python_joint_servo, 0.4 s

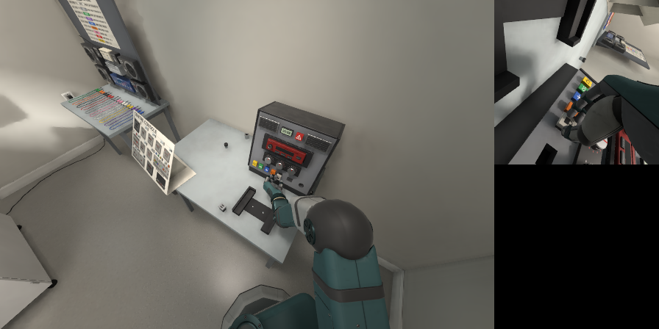R joints -75 52 110 -57 -80, 261 624 97, 77 56 -31, -60 80 -2, 15, tips 15 30 125, 21 59 126, 4 61 126. Torso joints 600. Base. Head 70 51. Camera -35 245 786, 21 59 -78, 94 -33 0
arm.servo_j([-1.306, 0.900, 1.926, -0.993, -1.390])
arm.gripper.move(0.015)
arm.move_thumb(0.015, 0.030, 0.125)
arm.move_index(0.021, 0.059, 0.126)
arm.move_middle(0.004, 0.061, 0.126)
torso.move(0.600)
base.move(0.000, 0.000, 0.000)
head.move(1.229, 0.891)

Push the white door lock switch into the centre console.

arm.servo_j([-1.291, 0.927, 1.875, -0.968, -1.391])
arm.gripper.move(0.004)
arm.move_thumb(0.015, 0.037, 0.124)
arm.move_index(0.021, 0.055, 0.125)
arm.move_middle(0.004, 0.056, 0.125)
base.move(0.000, 0.000, 0.001)
